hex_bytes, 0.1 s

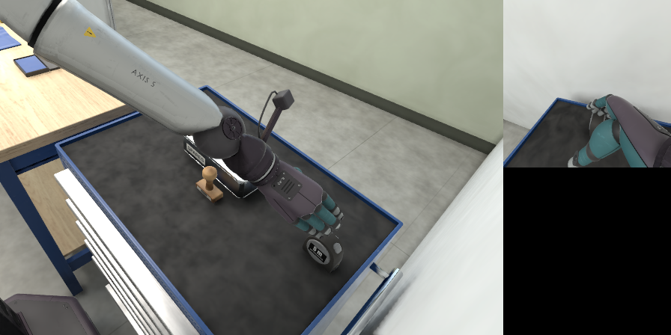R 163 465 392, 43 79 43, 71 0 -71, 96, tips 15 -8 124, 21 102 125, 4 102 125, -13 103 122, -28 100 104. Camera 573, 7 71 70, 99 -10 0

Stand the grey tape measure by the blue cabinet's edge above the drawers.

7FA80D7F28008008000307FF80E7FD80180C7FE8017F28008017F38008037DD80D
